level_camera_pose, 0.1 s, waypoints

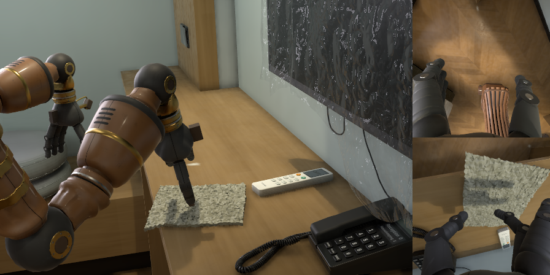R -68 447 1043, 17 97 17, -14 -15 98, 50, tips 0 -35 145, 23 103 129, 0 32 146, -23 103 129. L -392 489 1427, 0 100 0, 83 0 -56, 126, tips 0 76 145, 23 -74 147, 0 -74 147, -23 -74 147. Camera 516, -2 31 95, 100 7 0
R483612511517597517486485598050t500500500i500500500m500500500r500500500 L402622607500600500583500444126t500500500i500500500m500500500r500500500

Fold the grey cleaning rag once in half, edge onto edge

R482612508519597513509485598050i500500501
